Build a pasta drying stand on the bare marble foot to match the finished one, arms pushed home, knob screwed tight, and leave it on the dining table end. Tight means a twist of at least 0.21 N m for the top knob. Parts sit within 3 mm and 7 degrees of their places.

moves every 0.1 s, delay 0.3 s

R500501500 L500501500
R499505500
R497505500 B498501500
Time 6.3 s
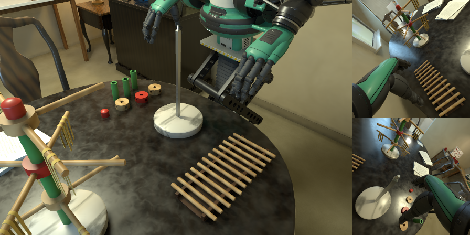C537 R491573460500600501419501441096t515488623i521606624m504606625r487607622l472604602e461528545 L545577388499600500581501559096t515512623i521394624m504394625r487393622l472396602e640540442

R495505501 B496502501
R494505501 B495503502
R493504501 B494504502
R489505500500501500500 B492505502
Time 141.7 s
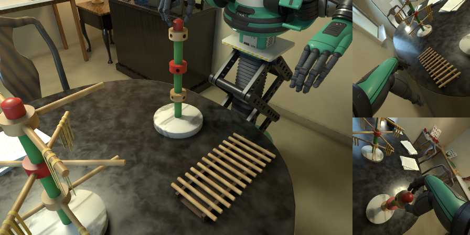C537 R502558445500600499403499478037t513521624i524573625m507572625r490543559l478540554e502518534 L580575391499600500578501563096t515512623i521394624m504394625r487393622l472396602e672540449

Rr500500502l500500502
Rr500500502
hold
hold
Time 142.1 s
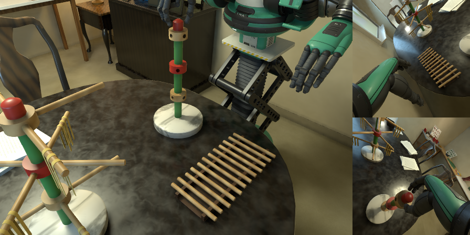C537 R502558445500600499403499478040t515519624i524574625m507574625r490540565l478539559e502518534 L580575391499600500578501563096t515512623i521394624m504394625r487393622l472396602e672540449

R500506500
hold
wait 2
R500506500500483500500
R500506500500466500500t501508499i499496499m499496499r500500499l501500499e476503525
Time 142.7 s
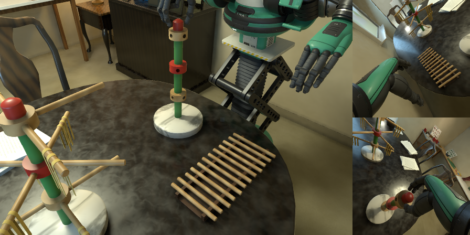C537 R502558445500600499403499478040t515519624i524574625m507574625r490540566l478539560e502519534 L580575391499600500578501563096t515512623i521394624m504394625r487393622l472396602e672540449

R499506501500454499500t500502500i500498500m500498500r500500501l501500500e470507531
R499506501500448499500t501508499i500496499m500496499r500500499l500500499e468515531
R500506500500445499500t501518496i499491499m500491498r500500497l500500498e469524527
R500506500500445500500t500498501i500501501m500501501r500500501l500500501e474529519
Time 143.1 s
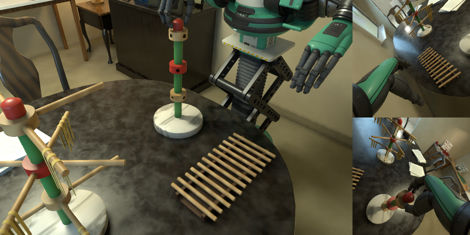C537 R502558445500600500410500456037t515521624i524573625m506573625r490540566l479539560e497519538 L581575391499600500578501563096t515512623i521394624m504394625r487393622l472396602e672540449

R499506499500450500500t499494501r500500502l500500501e481529511
R499507499500458500500t498501500i500499500m500499500r500500502e488525503
R499506500499474499500t501517496i499490498m500491497r500501498l500500498e494514500
R500505500t503530490i499484495m499485494r500500497e498505500
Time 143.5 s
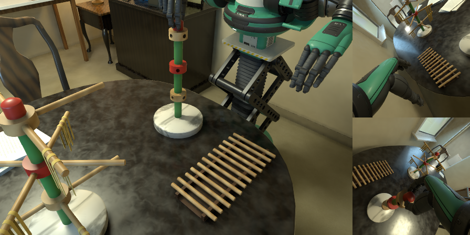C537 R502559445500600500475500403029t516526624i523570625m506570625r490540565l479539559e486528549 L581575391499600500578501563096t515512623i521394624m504394625r487393622l472396602e672540449

Rt503532488i499485495m499486495r500500497l501500497e499503500
R501504500500500500500i498484495m499486495r500500497
Rt502531488r500500497l501501498
Rr500500497l501501498
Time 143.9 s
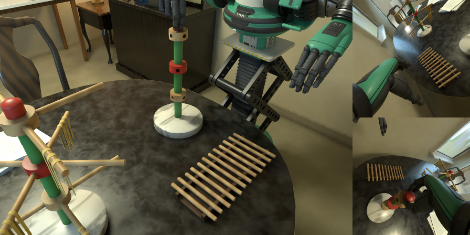C537 R502559445500600500506500400024t516528624i524567625m506566624r490540564l478539558e482534549 L580575391499600500578501563096t515512623i521394624m504394625r487393622l472396602e672540449

Rr500500497l500500498
Rl500500498
Rr500501497l500500498
hold
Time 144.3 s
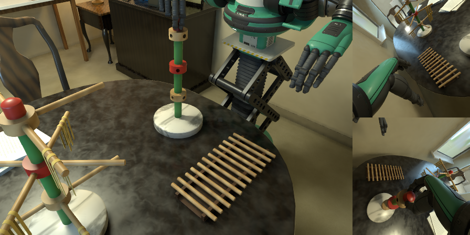C537 R502559445500600500506500400023t516528624i523567625m505566624r490540560l479540555e482535549 L580575391499600500578501563096t515512623i521394624m504394625r487393622l472396602e672540449

R500504499500501500500l500501498
R500504499500506500500
R501504499500512500500r499501499
R501504499499516500500
R500504499499518500500
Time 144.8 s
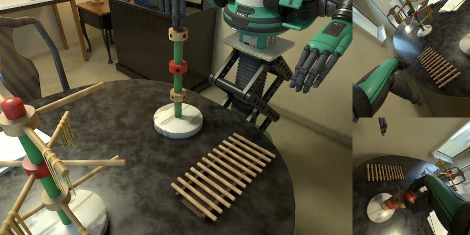C537 R502559445500600500506500400023t515528624i523567625m505565624r490541557l479540552e482534549 L580575391499600500578501563096t515512623i521394624m504394625r487393622l472396602e672540449

R500504500500518500500t507531488r500501499l500501499
R499504499500516500500e506488499
R499504499500510500500
Rt511531488r500501500
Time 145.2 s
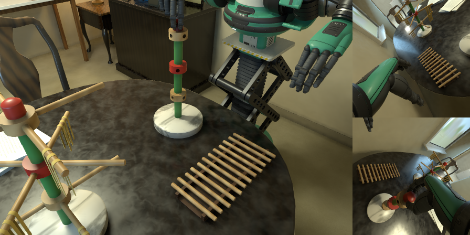C537 R502559445501600500486500401023t511528623i524566625m505566625r490542556l478541551e483532550 L580575391499600499578501563096t515512623i521394624m504394625r487393622l472396602e672540449

hold
R499503500499501501500t513531488m500485494
hold
hold
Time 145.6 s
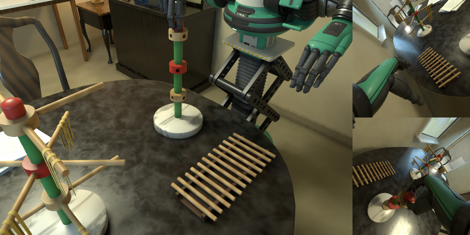C537 R502560445501600501472501404022t509529623i524565625m505566625r490543556l478542550e485529549 L581575391499600500578501563096t515512623i521394624m504394625r487393622l472396602e672540449

R499504500500507500500
R500504500500514500500t514531488
R500504500500517500500
R500504499499516500500
